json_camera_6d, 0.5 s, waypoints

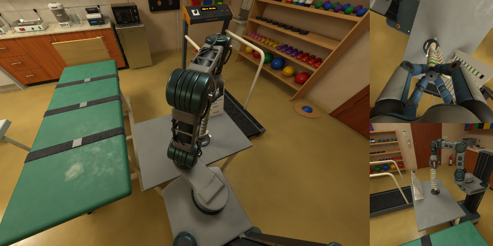R 131 -127 667, 0 62 78, -2 -78 62, 24, tips 0 -21 158, 22 0 157, 0 21 157, -22 0 157. Base. Head -22 52. Camera 858, 0 -62 -78
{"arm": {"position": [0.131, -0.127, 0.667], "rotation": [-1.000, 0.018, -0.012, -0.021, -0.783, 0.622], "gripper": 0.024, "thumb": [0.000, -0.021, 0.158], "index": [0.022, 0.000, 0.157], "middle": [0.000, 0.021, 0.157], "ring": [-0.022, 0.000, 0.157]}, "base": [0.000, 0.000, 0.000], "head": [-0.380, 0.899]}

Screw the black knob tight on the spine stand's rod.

{"arm": {"position": [0.131, -0.127, 0.667], "rotation": [-0.707, -0.552, 0.441, 0.707, -0.553, 0.441], "gripper": 0.009, "thumb": [0.000, -0.011, 0.154], "index": [0.009, 0.000, 0.152], "middle": [0.000, 0.010, 0.152], "ring": [-0.010, 0.000, 0.152]}, "base": [0.000, 0.000, 0.000], "head": [-0.374, 0.900]}
